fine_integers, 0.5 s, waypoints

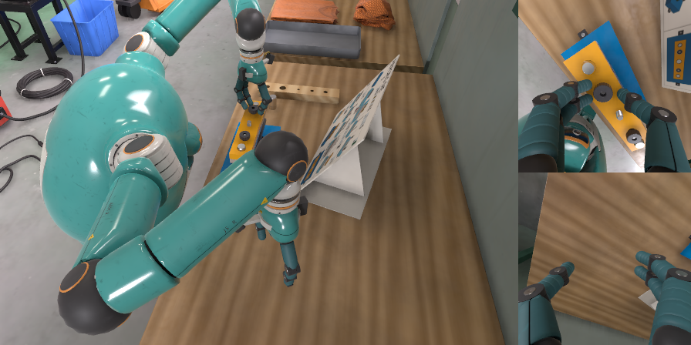R 285 -464 213, 0 -1 -100, -11 99 -1, 86, tips 0 -52 145, 12 51 147, -12 51 147. L 352 39 180, 2 -1 -100, 54 -84 1, 34, tips 0 26 146, 12 -25 147, -12 -24 147. Base. Camera 178 -807 784, 15 69 -71, 97 -23 -1
28524,-46372,21319,-1768,31360,-192,8615,0,-5228,14547,1151,5094,14672,-1152,5100,14672,35207,3873,17959,30042,8813,232,3394,0,2619,14581,1151,-2525,14696,-1151,-2445,14696,0,0,0

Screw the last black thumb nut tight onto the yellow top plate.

28547,-46379,21301,-1768,31361,-193,8664,0,-5249,14544,1152,5129,14670,-1152,5134,14670,35220,4069,18013,20768,23400,239,3473,0,2659,14577,1152,-2537,14690,-1151,-2457,14693,-4,-7,3
